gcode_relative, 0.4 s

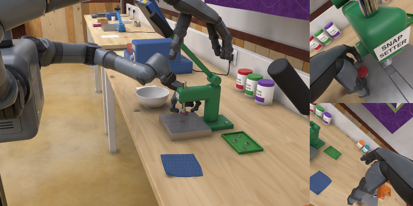R 524 -306 371, 0 0 -100, 100 0 0, 96, tips 17 -13 122, 29 106 124, 6 107 125, -18 107 121. L 650 86 38, -2 -14 -99, -100 3 1, 28, tips 17 -16 108, 27 -77 109, 6 -44 75, -13 -40 67. Camera 257 -935 524, 24 89 -38, 97 -26 0

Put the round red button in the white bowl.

T2 G91 G1 X0.3 Y-0.5 Z-8.4 A0.0 B0.0 C0.0 S27.5
